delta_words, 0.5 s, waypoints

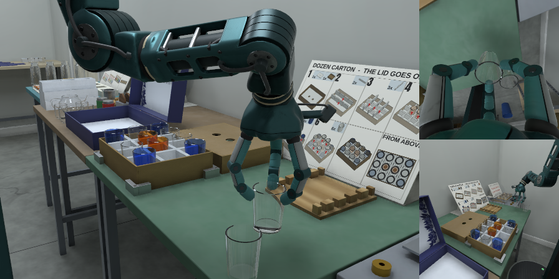R 96 252 577, 1 100 0, -31 0 -95, 48, tips 0 -32 152, 27 16 152, -28 16 152. Base. Camera 363, 0 28 96, 100 0 0

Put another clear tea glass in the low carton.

R left 14 up 59 away 37 ccw 1 close 15t500507498i492495497m510495497 B500500500
